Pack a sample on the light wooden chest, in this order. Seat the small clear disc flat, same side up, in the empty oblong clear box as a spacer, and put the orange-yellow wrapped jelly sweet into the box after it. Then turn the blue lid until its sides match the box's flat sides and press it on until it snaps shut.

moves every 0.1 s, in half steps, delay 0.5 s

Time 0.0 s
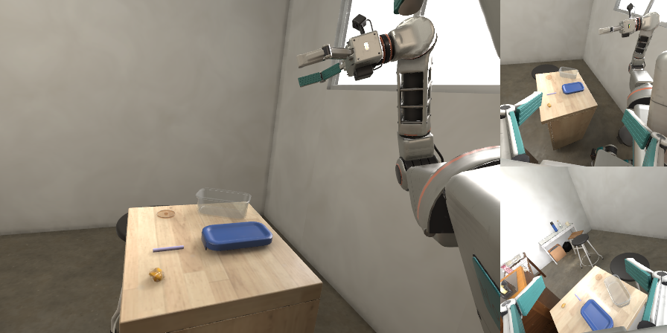C515 R528484423407535514522521595144e618538428 L501484296511550586599502487144e453501185

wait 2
Re485504504
Re475508506
Re468510507
Re467510507
R500500500500500500460e467510507
R486516502497504495460e471506505
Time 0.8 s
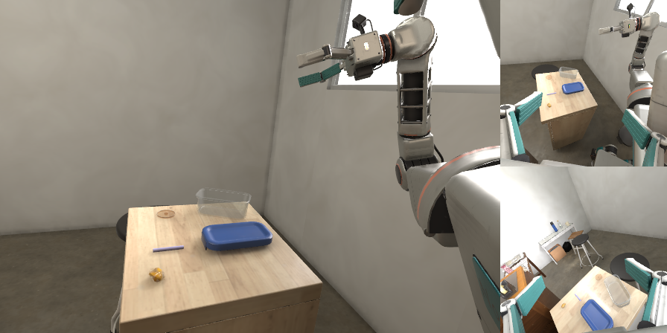C515 R528484423407536514522521595144e618538428 L501484296511550586599502487144e453501185

R465540504494508489460e483500503
R440564507489514480462e493490503
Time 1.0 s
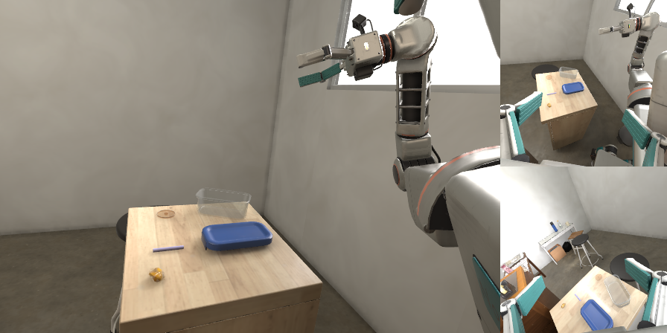C515 R528484423407535513522521595144e616539429 L501484296511550586599502487144e453501185

R421582510488518476500
R409592512484522471500e477474506
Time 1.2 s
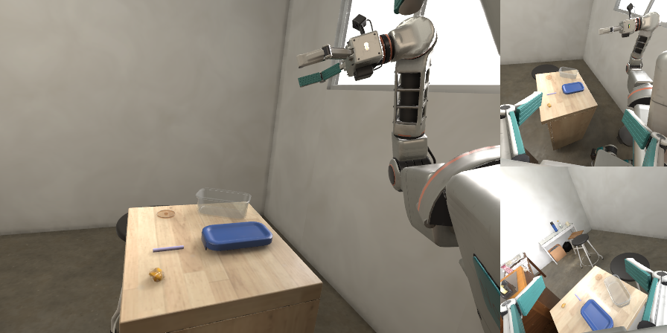C515 R528484423407535513522521595131e613540429 L502484296510550586599502487144e454501185

R403598513484524471500e452478509
R401598512482524471500e432480509
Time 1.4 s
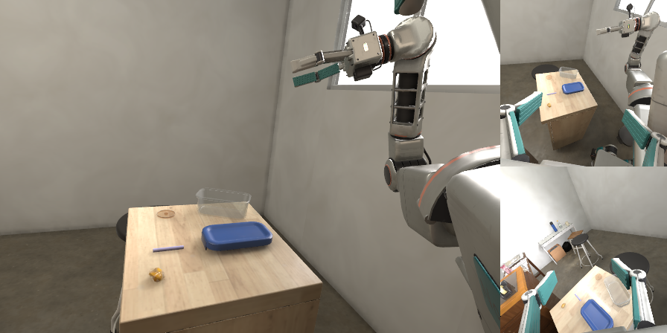C515 R526486423408538514524522595102e611541430 L501484296510550586599502487144e453501185

R399596512482524471500e414488508
R399596512482522471500
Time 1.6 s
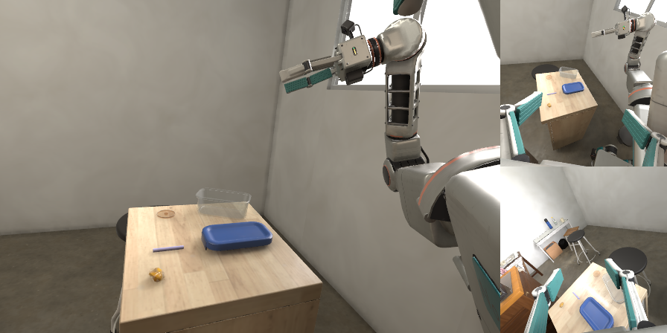C515 R520492424412544517529523593068e611539430 L501484296511550586599502487144e453501185

R397596512485522469500
R397598512485522469500e403482499
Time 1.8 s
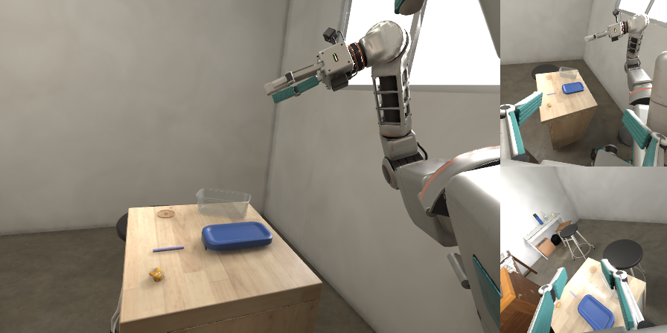C515 R512500425417552520537524590068e608537430 L501484296510550586599502487144e453501186

R397596510485524469500e412470496
R399596510484524471500e418462491
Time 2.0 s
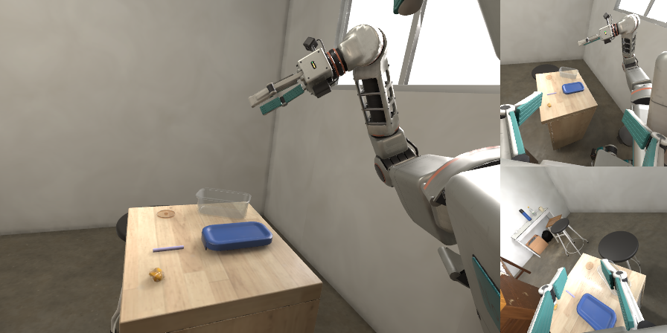C515 R504508426423560523545525586068e602536431 L501484296510550586599502487144e454500185

R401596510484524471500e415460486
R403598513484524471500e412462482
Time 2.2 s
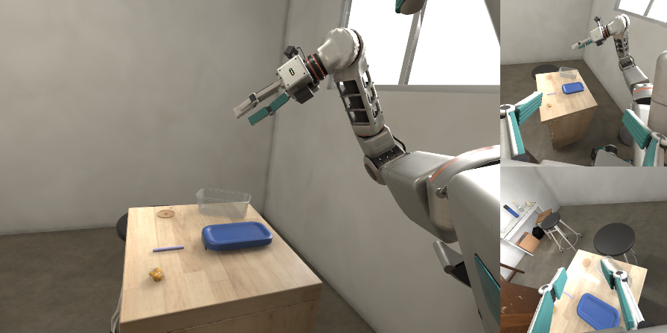C515 R496516427430567524552525581068e593535431 L502484296510550586599502487144e454500185

R405600511484524471500e406462477
R405602511484524471500e398472469
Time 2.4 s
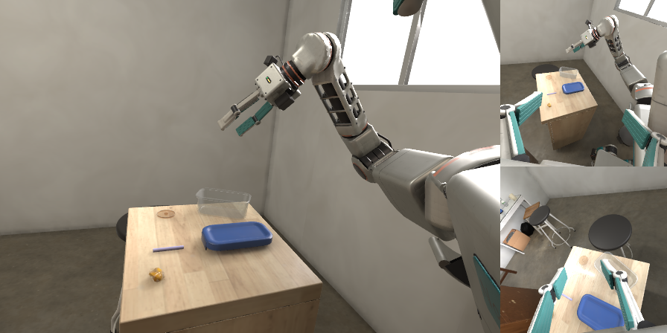C515 R488524428438574525560524577068e586533431 L501484297510550586599502487144e453501186

R407604509482524471500e393474463
R411606510484524471500e388484454
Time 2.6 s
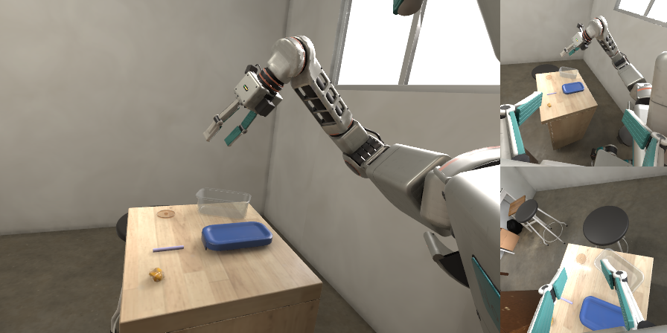C515 R479531429446580525566522572068e579530430 L501484296510550586599502487144e454500185

R416610509484524471500
R424616508484522471500
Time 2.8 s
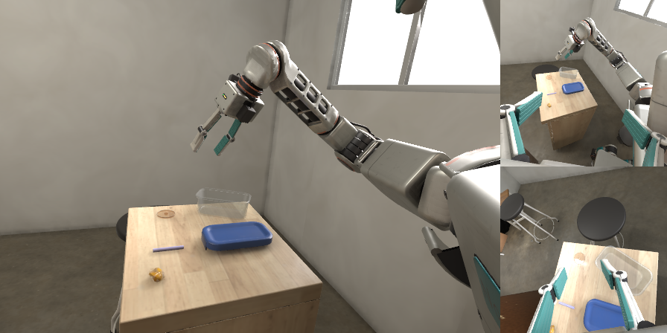C515 R472539430455586525573519566068e571527429 L501484296510550586599502487144e453501185

R434620506484522471500e385512431
R451612504486520475500e403514434
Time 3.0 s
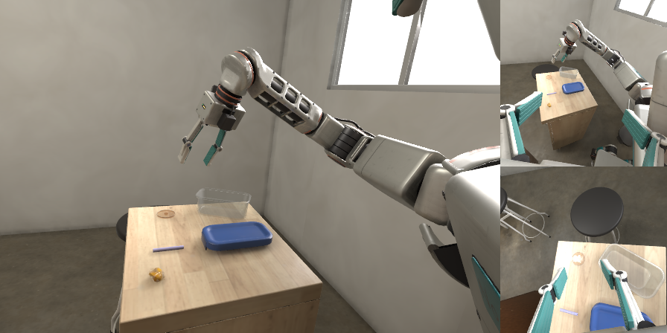C515 R464547431464591523578516560068e563525426 L501484296510550586599502487144e453501186

R467598501487518480500
R484568501492512487500
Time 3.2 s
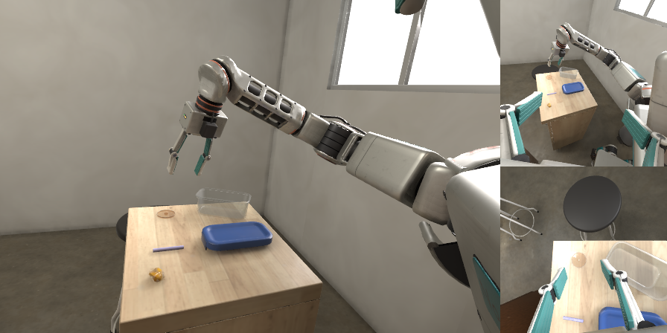C515 R457556432474594521583511554068e553524422 L501484296510550586599502487144e453501185

R494540499
hold
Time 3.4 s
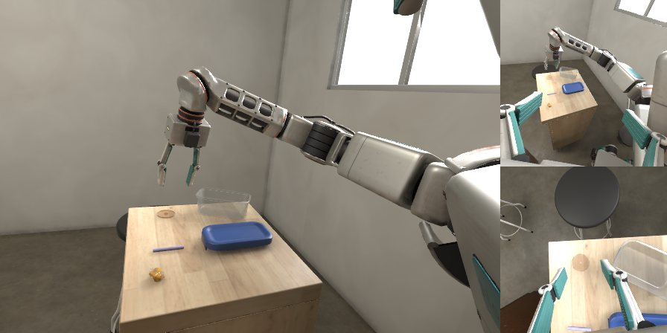C515 R452565432483597517587506548068e544524416 L501484296510550586599502487144e453501185

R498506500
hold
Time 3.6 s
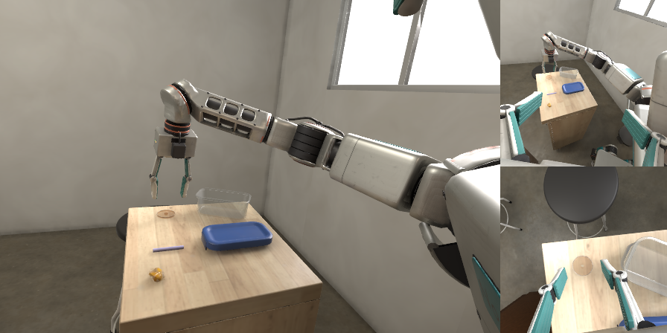C515 R448574433491599514590502543068e536525411 L501484296510550586599502487144e453501186

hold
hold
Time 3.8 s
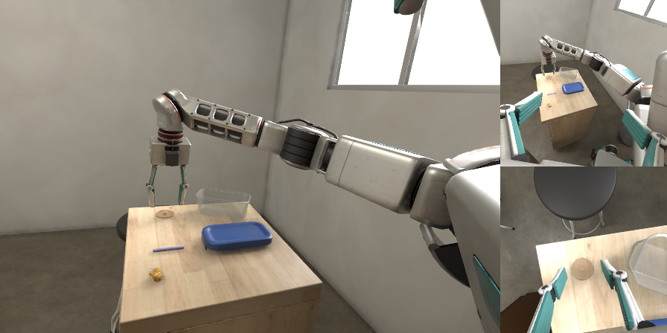C515 R448578433494599513591500541068e533526408 L501484296510550586599502487144e454500185

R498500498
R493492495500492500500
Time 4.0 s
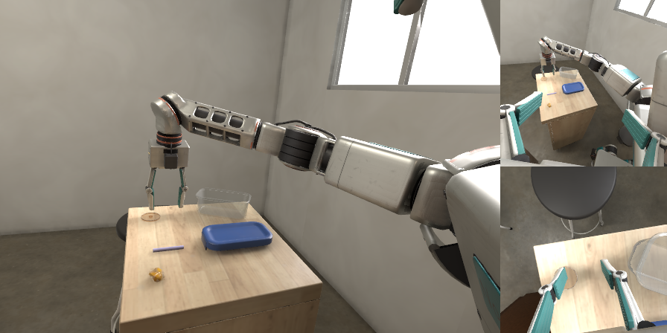C515 R448579432495599513591500541068e533527408 L501484296510550586599502487144e454501185

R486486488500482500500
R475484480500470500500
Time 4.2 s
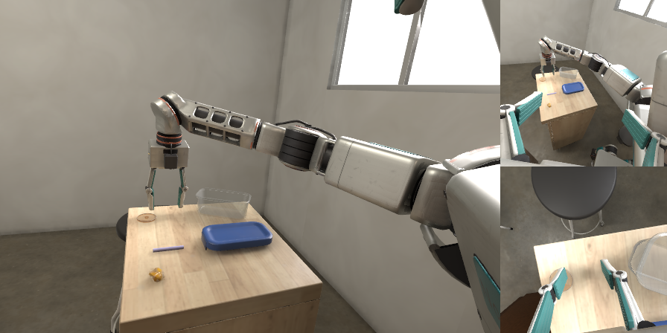C515 R447579433494599513591500541068e533527408 L501484296511550586599502487144e453501185

R466486472500462500500
R461490467500458500500
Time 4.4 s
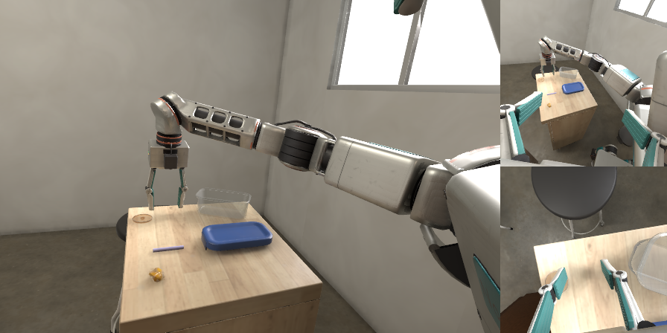C515 R447579432494599513591500541068e533527408 L501484296511550586599502487144e453501185

R459496465500456500500
R457500465500456500500
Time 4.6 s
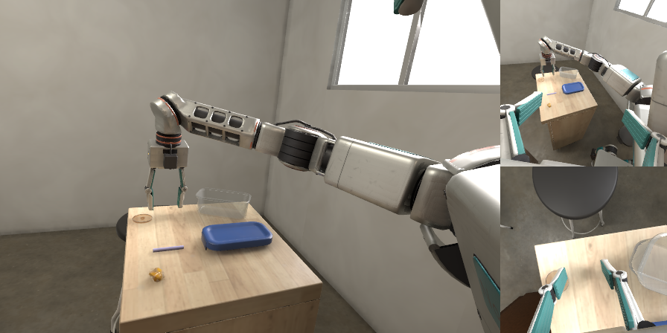C515 R447578432494599513590500544068e532526407 L501484296511550586599502487144e453501185

R459504465500458500500
R466510472500464502500
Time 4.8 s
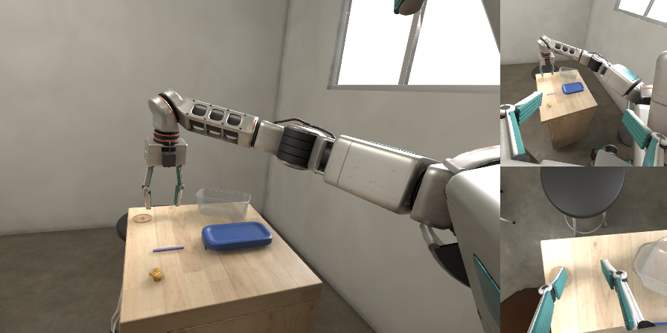C515 R444577430493599512585500553068e531525406 L502484296511550586599502487144e453501185

R475512480500472502500
R486512488500482502500
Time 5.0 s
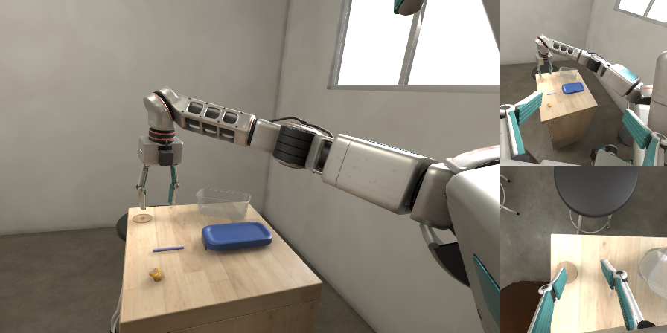C515 R441576427492599511578500563068e528525403 L501484296511550586599502487144e453501185

hold
R498502498500496500500
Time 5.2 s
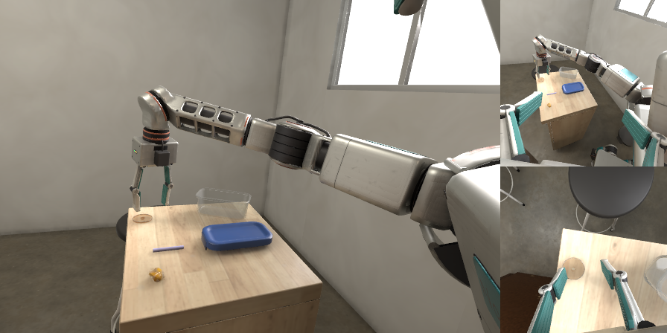C515 R438576424490599510570500572068e525524400 L501484296510550586599502487144e453501185

R500500500
hold
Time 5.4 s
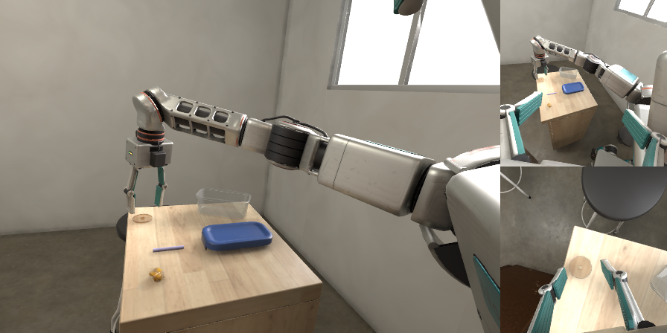C515 R435577422489599509563500578068e524525398 L501484296511550586599502487144e453501185

hold
R500516500
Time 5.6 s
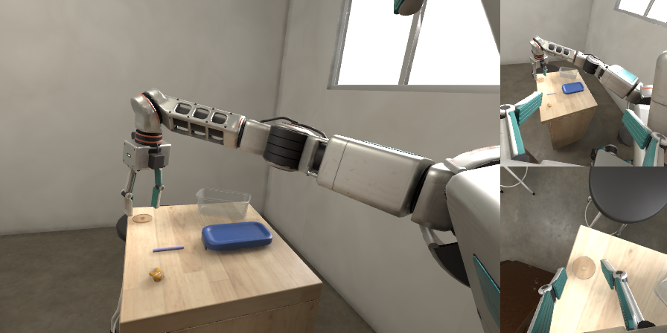C515 R434578421489599508560500580068e523525398 L501484296511550586599502487144e453501185

R502530502
R502538502
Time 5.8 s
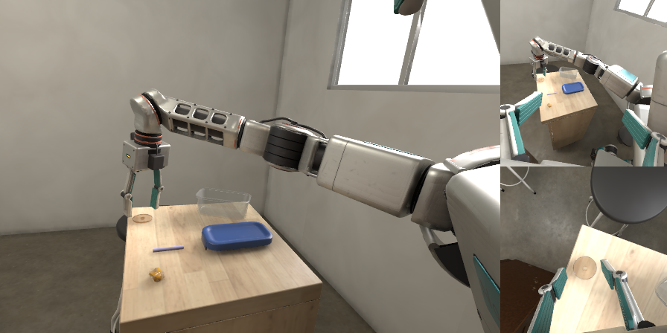C515 R434578421489599508560500580068e523525398 L501484296511550586599502487144e454501185

R500534502
R500522500
hold
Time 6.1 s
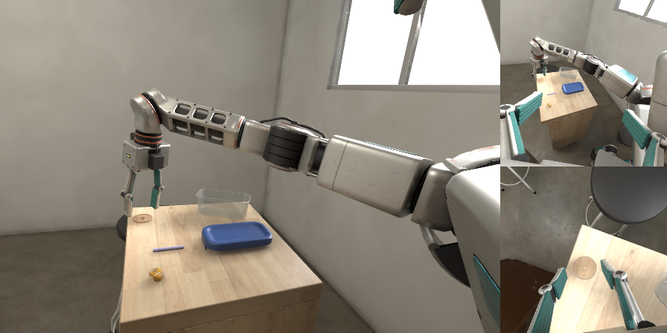C515 R434579421489599508560500580068e523525398 L501484296511550586599502487144e453501185

hold
R500506500500500500490
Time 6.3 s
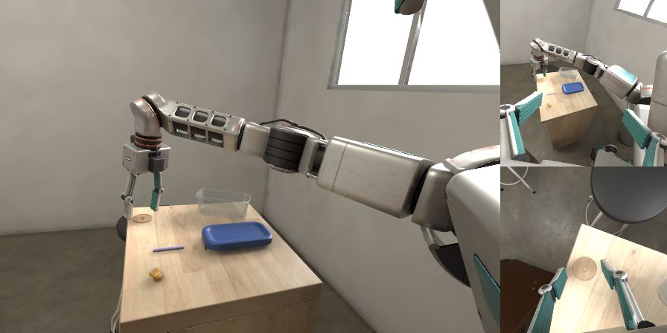C515 R435582422489599508560500580068e524527398 L501484296511550586599502487144e453501185

R500506500500500500490
R500506500500500500490
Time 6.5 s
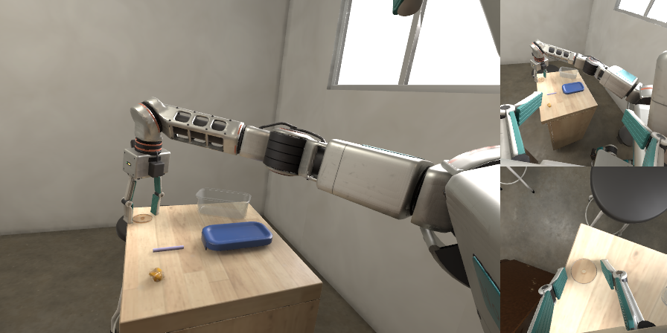C515 R434584422489599508560500580068e524528399 L501484296511550586599502487144e453501185

hold
R500508500500500500490
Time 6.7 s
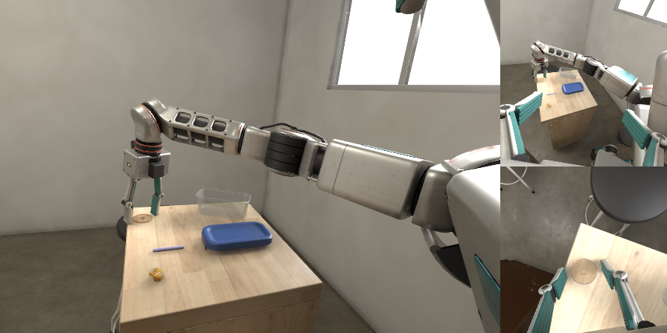C515 R434584422488599508560500580068e524528399 L502484296511550586599502487144e454501185

R500508500500500500490
R500508500500500500490
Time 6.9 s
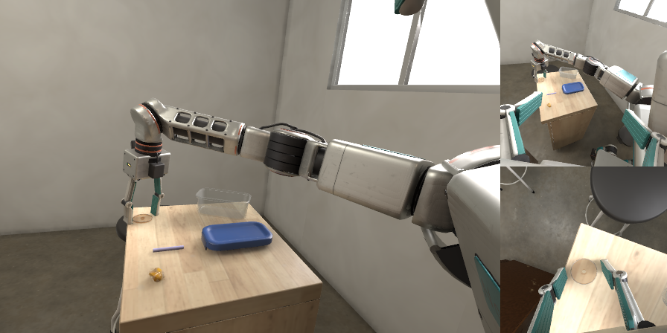C515 R434584422488599508560500580067e524528399 L501484296511550586599502487144e453501185

R500508500500500500492
hold
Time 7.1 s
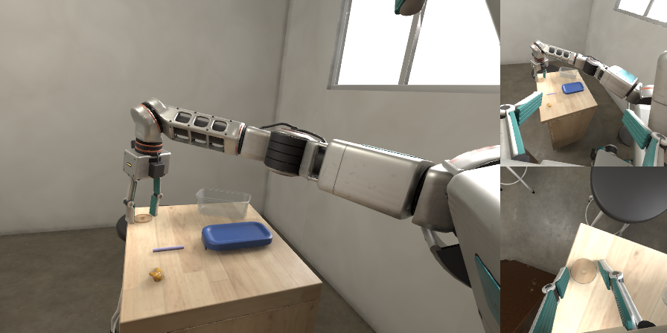C515 R435584422488599508560500580058e524528399 L502484296511550586599502487144e453501185

hold
R498508500500500500492
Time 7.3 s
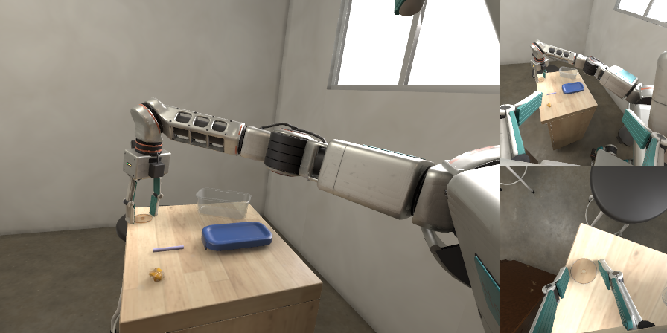C515 R435583422488599509560500580051e524528399 L501484296511550586599502487144e453501185

hold
hold
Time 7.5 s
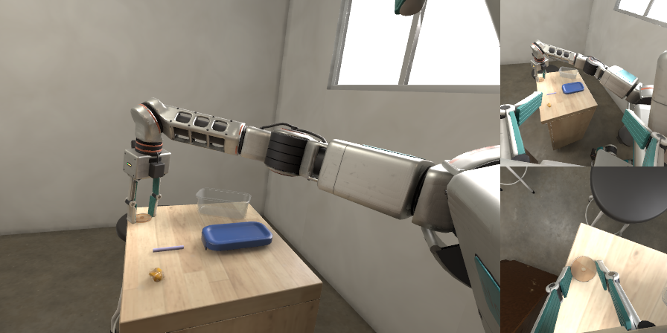C515 R435583422488599509560500580049e524528399 L501484296511550586599502487144e453501185

R506480503500510500500
R517452509500520500500
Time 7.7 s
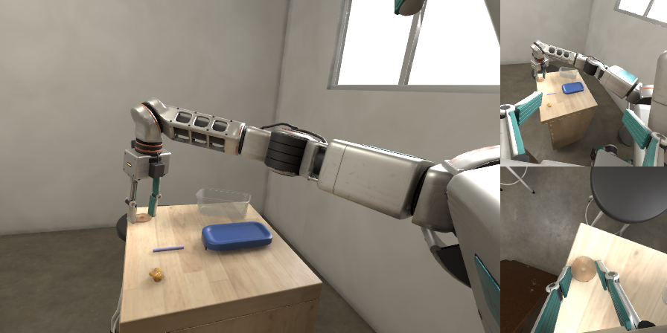C515 R435583422488599509560500580048e524528399 L501484296511550586599502487144e453501185

R542424519500532500500
R569408527498538500500
R591420537498542500500
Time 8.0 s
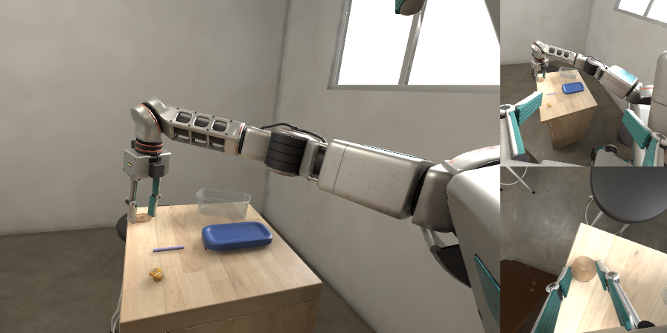C515 R435583422488599509560500580048e524528399 L502484296511550586599502487144e453501185

R606438545498544498500
R616452547498546498500
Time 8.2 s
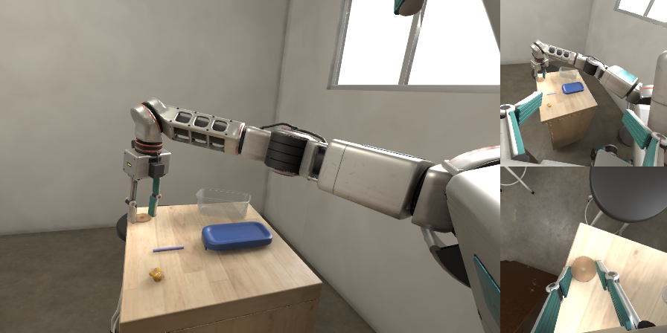C515 R435582422489599509563500578048e525527400 L501484297511550586599502487144e453501186

R624460548498546498500
R628472551498546498500
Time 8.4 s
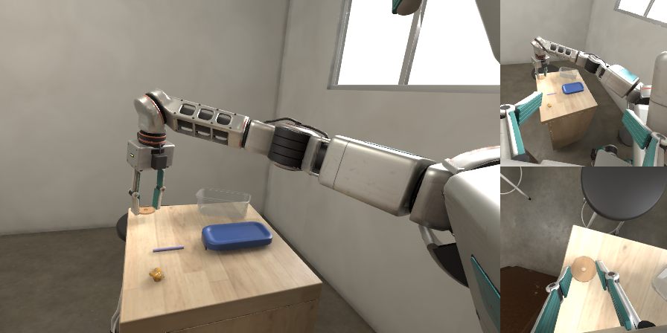C515 R440574424489599511570500571048e529523404 L502483296511549586599502487144e454500185

R627484553498546498500
R627496553498546498500
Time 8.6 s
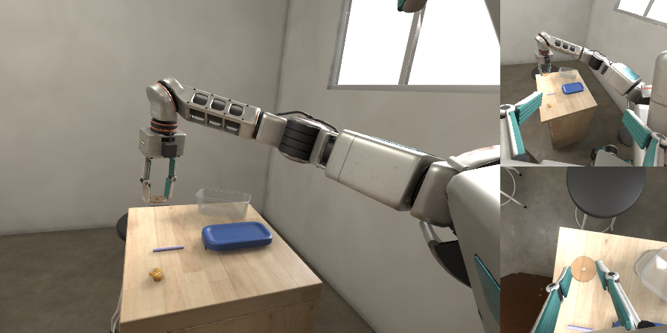C515 R448568427490599512578501562048e536521410 L501484296511550586599502487144e453501185

R622504550498544498500e596516544
R605516541498538498500
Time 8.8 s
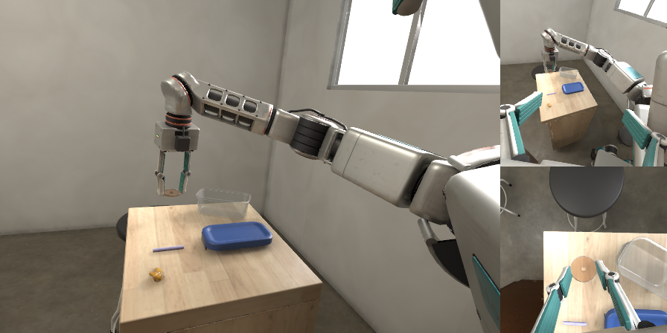C515 R457564431491599513586501552048e545519416 L501484296511549586599502487144e453501185

R580526531498530498500
R547524520498520498500
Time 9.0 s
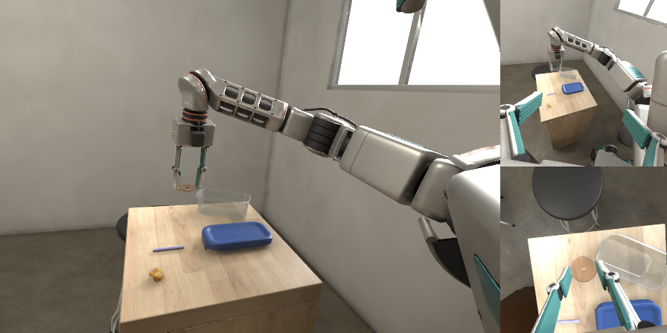C515 R467562435493599513592501540048e553519421 L502483296511549586599502487144e453501185

hold
R510504504500504498500
